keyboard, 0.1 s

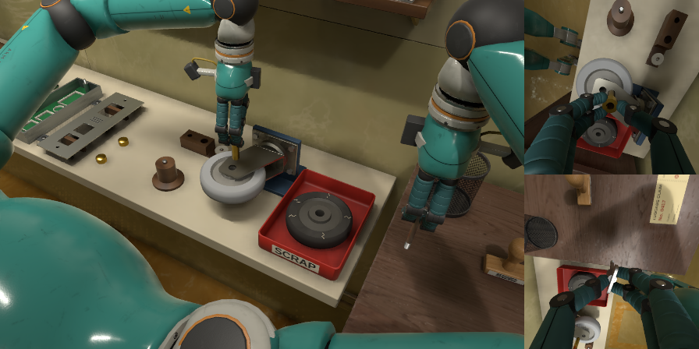R 203 397 358, 0 100 1, -32 1 -95, 2, tips 0 -11 145, 12 12 146, -12 4 145. L -43 466 597, -2 100 -5, 24 5 97, 11, tips 0 15 145, 12 -14 146, -12 -13 147. Base. Camera 624, 1 69 73, 100 -1 0

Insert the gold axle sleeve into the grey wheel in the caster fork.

R> x2 L> s3 x11
